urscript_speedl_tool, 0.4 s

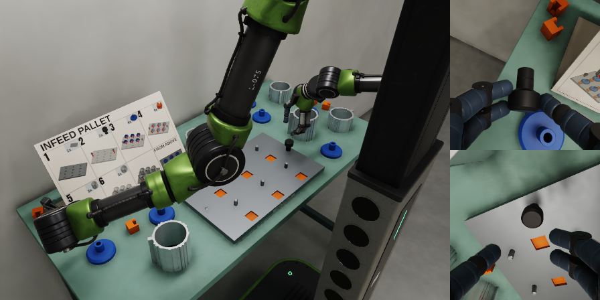R 231 728 1053, -23 97 6, 41 15 -90, 48, tips 0 -33 146, 12 32 146, -12 32 147. L -407 750 597, -47 83 30, 43 -8 90, 25, tips 0 21 145, 12 -20 146, -12 -21 147. Base. Camera 864, 0 62 78, 100 0 0

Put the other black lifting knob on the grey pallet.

speedl(in_tool([0.006, 0.007, 0.048, -0.46, 0.26, -0.38]), a=5) # right
rq_move(159) # right
set_thumb([0.000, 0.000, 0.000]) # right
set_index([0.000, 0.000, 0.000]) # right
set_middle([0.000, 0.000, 0.000]) # right
speedl(in_tool([-0.167, 0.204, -0.064, -0.24, -0.84, -0.71]), a=5) # left
rq_move(236) # left
set_thumb([0.000, -0.008, -0.006]) # left
set_index([0.000, 0.008, -0.004]) # left
set_middle([0.000, 0.008, -0.004]) # left
set_base([0.000, 0.000, 0.000])
